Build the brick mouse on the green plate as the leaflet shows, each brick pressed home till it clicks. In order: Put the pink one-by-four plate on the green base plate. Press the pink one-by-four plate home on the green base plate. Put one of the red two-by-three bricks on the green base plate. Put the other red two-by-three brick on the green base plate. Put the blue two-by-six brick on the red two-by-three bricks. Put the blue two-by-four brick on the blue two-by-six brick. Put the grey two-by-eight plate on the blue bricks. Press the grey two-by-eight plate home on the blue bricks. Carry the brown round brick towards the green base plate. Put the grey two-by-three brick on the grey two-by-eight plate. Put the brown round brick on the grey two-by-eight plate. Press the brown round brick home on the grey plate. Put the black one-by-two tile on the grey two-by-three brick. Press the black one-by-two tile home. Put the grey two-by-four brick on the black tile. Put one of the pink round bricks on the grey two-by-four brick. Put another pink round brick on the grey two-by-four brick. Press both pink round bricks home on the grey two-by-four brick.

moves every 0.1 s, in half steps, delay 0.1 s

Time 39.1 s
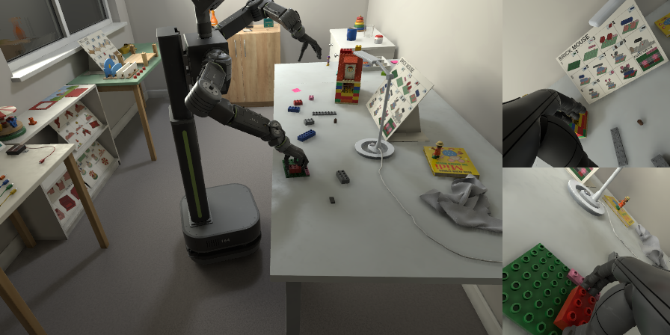C533 R532687535501600499600499504043t513509605i520565605m505565605r491536547l482535543e453599509 L559612649500600500403500476081t513510603i518411604m503410605r489410602l476412586e500564711

Rt500514498
hold
hold
R498504501t501525496i499489498m500489498
R498508501t502536490i498483496m499484495
R498512501t503538489i498482496m499483495
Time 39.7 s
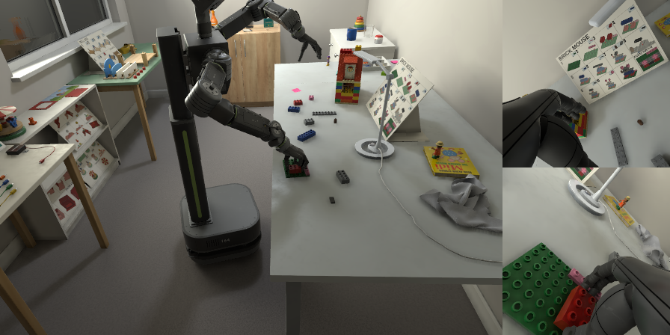C533 R532687535501600499600499504042t513510604i520564605m506564605r491536547l482535543e454599508 L559612649500600500403500476081t513510603i518411604m503410605r489410602l476412586e500564711

R498514501t503538488m499483494
R497518499i499482496
R497520499t503535490i499483496m500484495
Rt503532492i499484497m500485496
Rt502529493i499486497m500486496
